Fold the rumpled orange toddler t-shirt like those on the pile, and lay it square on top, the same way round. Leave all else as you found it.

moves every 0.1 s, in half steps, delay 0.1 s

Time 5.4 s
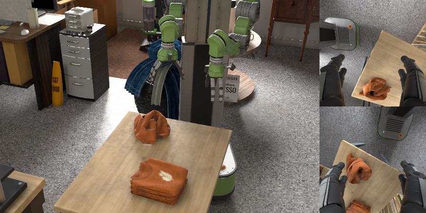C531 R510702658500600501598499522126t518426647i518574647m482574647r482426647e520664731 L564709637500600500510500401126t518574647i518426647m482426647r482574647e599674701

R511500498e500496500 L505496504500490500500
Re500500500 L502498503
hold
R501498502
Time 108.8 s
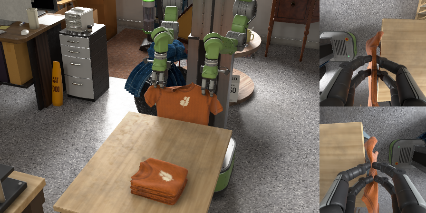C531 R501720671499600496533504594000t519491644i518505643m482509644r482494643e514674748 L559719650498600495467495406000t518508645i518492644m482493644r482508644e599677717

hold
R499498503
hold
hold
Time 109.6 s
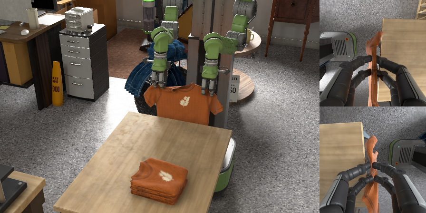C531 R501720671499600496533504594000t519491644i518505643m482509644r482494643e514674748 L559718650499600495467495406000t518508645i518492644m482493644r482508644e599677717

hold
R497502495 L498504497
R494508487503500501500 L495510491502500499500
R492516479504500500500 L492518484503500498500
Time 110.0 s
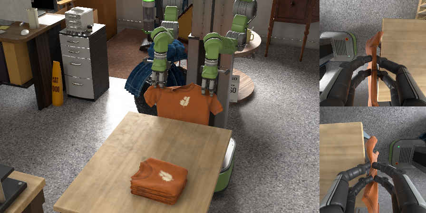C531 R501720670499600496533504594000t519491644i518505643m482509644r482494643e514674748 L559719650499600495467495406000t518508645i518492644m482493644r482508644e599677717

R492522475503500498500 L490522476503500498500
R490526471503500498500 L490524471504500500500
R489524474504500500500 L492522472
R492518479 L494518478502500499500
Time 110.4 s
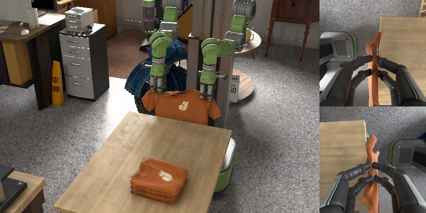C531 R499725665500600499533501594000t519491644i518505643m482509644r482494643e512673741 L557724645500600499467499406000t518508645i518492644m482493644r482508644e596676712

R494512487502500499500 L494510487502500499500
L497504495
R498500501 L500500500
hold
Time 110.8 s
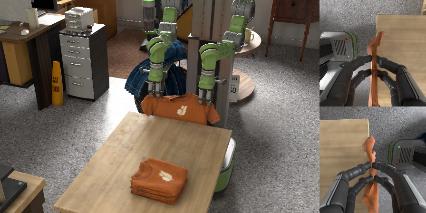C531 R497728661500600502533498594000t519491644i518505643m482509644r482494643e511672737 L556727641500600500467501406000t518508645i518492644m482493644r482508644e594674708

hold
hold
hold
hold
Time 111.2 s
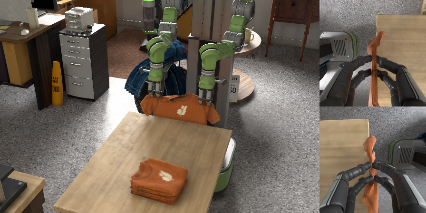C531 R497728662500600501533499594000t519491644i518505643m482509644r482494643e511672737 L556727641500600500467500406000t518508645i518492644m482493644r482508644e594674708

R501498502 B505500500
B514500500
B523500500
B531500500
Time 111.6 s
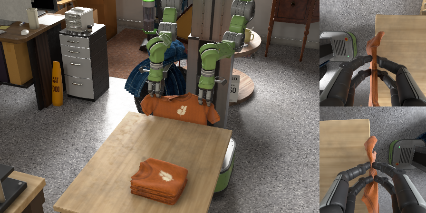C531 R497727660500600501533499594000t519491644i518505643m482509644r482494643e511672734 L555726640500600500467500406000t518508645i518492644m482493644r482508644e593674706

B538500500
B544500501
B548500501
B552500501
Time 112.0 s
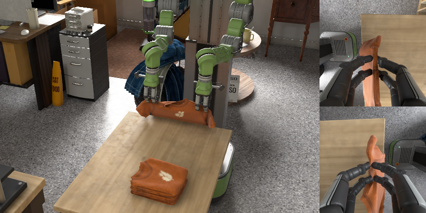C531 R491728645500600501533499594000t519491644i518505643m482509644r482494643e506672720 L550727625500600500467500406000t518508645i518492644m482493644r482508644e588674691

B554500500
B554500500
B553500500
B551500501
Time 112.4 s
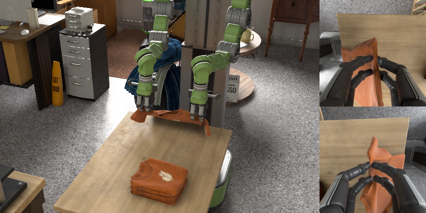C531 R484728624500600501533499595000t519491644i518505643m482509644r482494643e498672699 L543727604500600500467500405000t518508645i518492644m482493644r482508644e581674671

B546500501
B540500500
B534500500
B527500500
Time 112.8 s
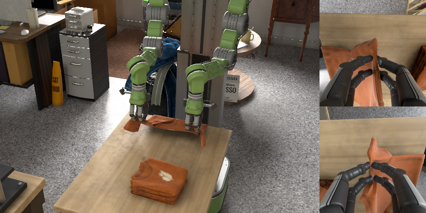C531 R478728605500600501533498595000t519491644i518505643m482509644r482494643e492672681 L536727585500600500467500405000t518508645i518492644m482493644r482508644e575674652

B518500500
B509500500
hold
hold
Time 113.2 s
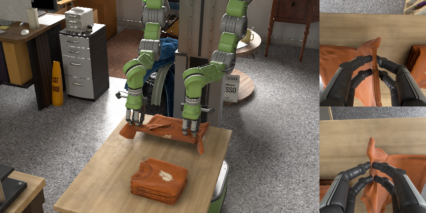C531 R475728597500600501532498595000t519491644i518505643m482509644r482494643e489672673 L534727577500600500467500405000t518508645i518492644m482493644r482508644e572675645

hold
hold
hold
hold
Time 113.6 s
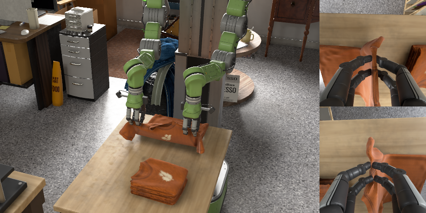C531 R475728598500600501532499595000t519491644i518505643m482509644r482494643e489672673 L534726578500600500467500405000t518508645i518492644m482493644r482508644e572674644

hold
hold
hold
hold
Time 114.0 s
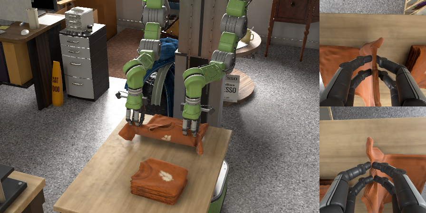C531 R475728597500600501532499595000t519491644i518505643m482509644r482494643e489672673 L534727577500600500467500405000t518508645i518492644m482493644r482508644e572674644

hold
hold
hold
hold
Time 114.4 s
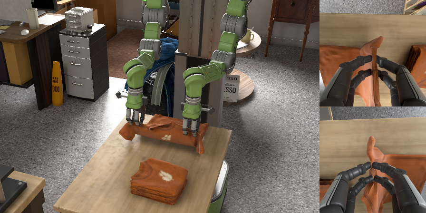C531 R475728597500600501532499595000t519491644i518505643m482509644r482494643e489672673 L534727578500600500467500405000t518508645i518492644m482493644r482508644e572674644

hold
hold
hold
hold
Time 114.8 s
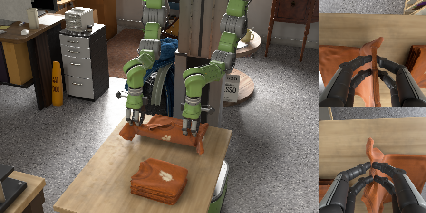C531 R475728597500600501532499595000t519491644i518505643m482509644r482494643e489672673 L534727577500600500467500405000t518508645i518492644m482493644r482508644e572674644

hold
hold
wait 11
R498502497 L498504497
R497508490 L497510490
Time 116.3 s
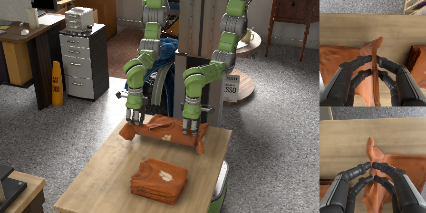C531 R475728597500600501532499595000t519491644i518505643m482509644r482494643e489672673 L534727577500600500467500405000t518508645i518492644m482493644r482508644e572674644

R497516483 L495518484
R497524480 L495522480
R495524480 L493524476
R493522481 L493524476
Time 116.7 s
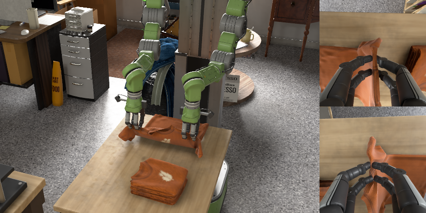C531 R474731594500600502532499595000t519491644i518505643m482509644r482494643e488671669 L533730574500600500467501405000t518508645i518492644m482493644r482508644e571673641

R492522479 L493522476
R494524478 L491522477
R492526479 L491524477
R490528480 L493528481
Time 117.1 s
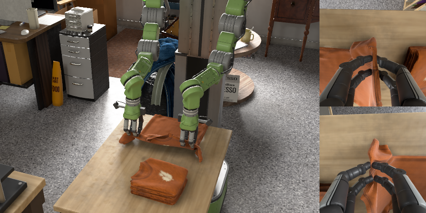C531 R473736590500600502532498595000t519491644i518505643m482509644r482494643e487669664 L531735569500600501467501405000t518508645i518492644m482493644r482508644e568671636

R491530482 L493528481
R494530483 L496530482
R495530484 L494530483
R496530486 L493530485
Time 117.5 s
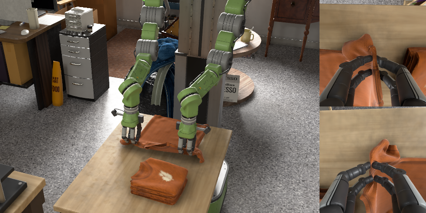C531 R471743585500600502532498595000t519491644i518505643m482509644r482494643e486667659 L529742564501600501467501405000t518508645i518492644m482493644r482508644e566668631

R494528487 L493530485
R494526487 L497530488
R497522490 L498524492
R497516495 L500518500
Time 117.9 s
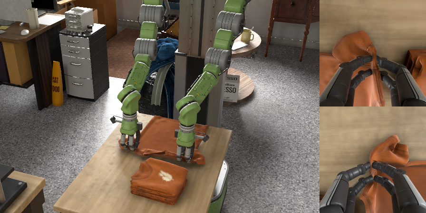C531 R470750581500600502532498595000t519491644i518505643m482509644r482494643e485663653 L528749560501600501467501405000t518508645i518492644m482493644r482508644e563664626

L501508502
R500500504498502501500
hold
R502500503498500501500
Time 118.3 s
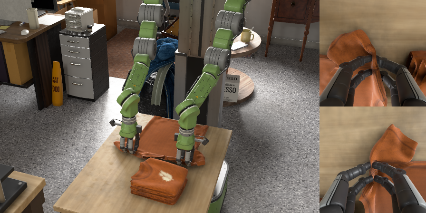C531 R469752580500600501533499594000t519491644i518505643m482509644r482494643e484662651 L528752560500600500467500405000t518508645i518492644m482493644r482508644e562663624

hold
hold
hold
hold
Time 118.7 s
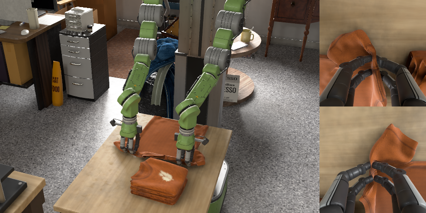C531 R470752580500600501533500594000t519491644i518505643m482509644r482494643e484663652 L528752560500600500467500405000t518508645i518492644m482493644r482508644e562663624

hold
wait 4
R499496503 L502496503
R499494503t500516492i500480489m500477487r500522488 L502492503t500483491i500525486m500523487r500475486
R499492503t500500499i500499499m500496498r500502498 Lt500499498i500505497m500504497r500495497
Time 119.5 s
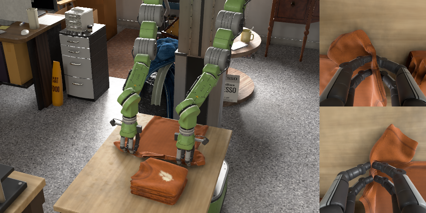C531 R469752580500600500533500594000t519491644i518505643m482509644r482494643e484663652 L528752560500600500467500405000t518508645i518492644m482493644r482508644e562663624

R501490502t500494502i500509503m500506502r500491503 L501492502t500506501i500495501m500494502r500504501
R501490502t500487502i500517504m500514503r500483503 L502492503t500513502i500486502m500486503r500513502
R499492503t500481502i500525503m500522502r500475503 L502490503t500520502i500478503m500478503r500521502
R500490504t500482501i500521501m500520501r500479501 L502490503t500519501i500479501m500479501r500521501
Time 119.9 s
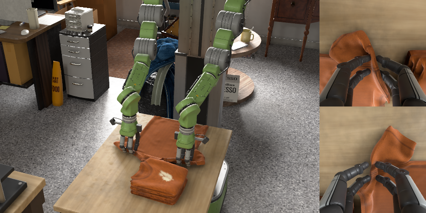C531 R469751580500600500533500594020t519481646i518517646m482517646r482483646e484663652 L528750560500600500467500405017t518517646i518484646m482485646r482516646e563663625

R502486503t500489500i500512500m500512500r500488500 L501486502i500486500
R502480503t500496500 L501478502
R502476503 L500474500r500502500
R500482504 L501482502
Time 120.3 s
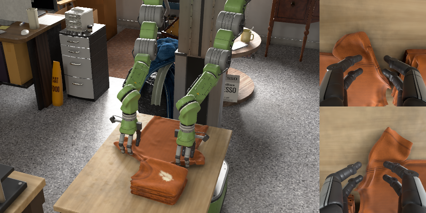C531 R469748580500600500533500594050t519467647i518532646m482533646r482467647e485664654 L528747560500600500467500405050t518533647i518467646m482468646r482533646e563664626

hold
R501498502
hold
R501498502
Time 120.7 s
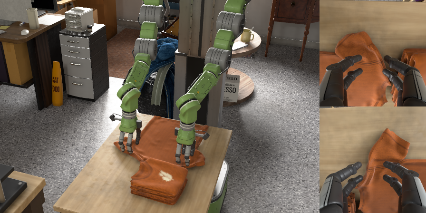C531 R469746580500600500533500594050t519467647i518533646m482533646r482467647e485664654 L528746560500600500467500405050t518533647i518467646m482467646r482533646e563664626

R500496504 L499496503
R500486507 L503486505
R501474509 L506472506
R502456511 L510458508
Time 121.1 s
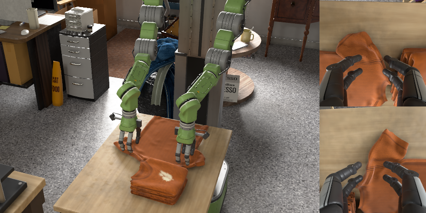C531 R469745581500600500533500594050t519467647i518533646m482533646r482467646e485664655 L528744560500600500467500405050t518533647i518467646m482467646r482533646e564665627

R501448513500502500500 L512448509
R494456518502512499500 L520456514500488500500
R490470522502522499500 L524470516500476500500
R489476523500528500500 L522480517502472499500
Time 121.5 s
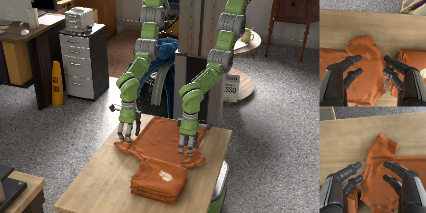C531 R469736584500600500538500592050t519467647i518533646m482533646r482467646e485666659 L531735562500600499473499404050t518533647i518467646m482467646r482533646e566668631

R489478523500530500500 L520480514502470499500
R487480522502530499500 L520480514502470499500
R487482524502530499500 L519480512500470500500
R489480523500530500500 L521480511500470500500
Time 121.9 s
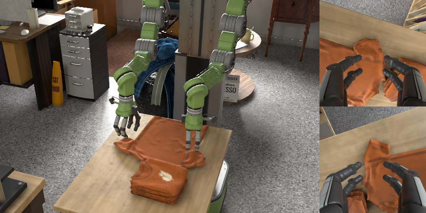C531 R466732588501600500557499582050t519467647i518533646m482533646r482467646e485668663 L535731565500600500494500400050t518533647i518467646m482467646r482533646e569670634

R488480526501532502500 L524480513502470499500
R490478525501532502500 L523478511500470500500
R491478524502530499500 L522478510500470500500
R494482520502524499500 L519484507502474499500
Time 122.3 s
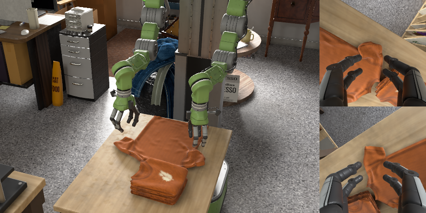C531 R464727593500600500575500567050t519467647i518533646m482533646r482467646e485670667 L540727567500600499516499401050t518533647i518467646m482467646r482533646e572671637

R495486515500516500500 L513488506502482499500
R499496510500508500500 L507494503500492500500
R499498503
L501500502500500500500
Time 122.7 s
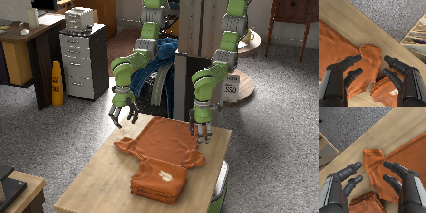C531 R463725595501600500581499559050t519467647i518533646m482533646r482467646e485670670 L542725567500600500527500404050t518533647i518467646m482467646r482533646e573671638

hold
R499498503500502500500 L501498502500498500500
R499500503500508500500 L502500503500494500500
R498504504500514500500t500501500i500499500m500499500r500501500 L502504503500488500500
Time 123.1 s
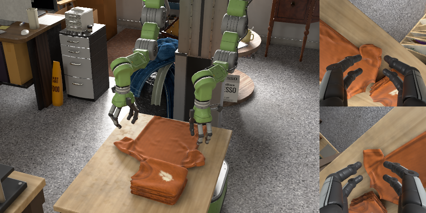C531 R462725595501600500582499558050t519467647i518533646m482533646r482467646e484670669 L542725567500600500528500404050t518533647i518467646m482467646r482533646e573671638

R496508505500524500500i500500501 L504508502500480500500t500499500i500501500r500499500
R494510506500532500500i500500501 L505510501500474500500t500499500i500500501
R494512509500534500500 L508510502500470500500t500496499i500506499m500506499r500494499
R495512508500534500500t500501500i500498499m500499500r500501500 L508510502500470500500t500499500i500501500m500501500r500499500
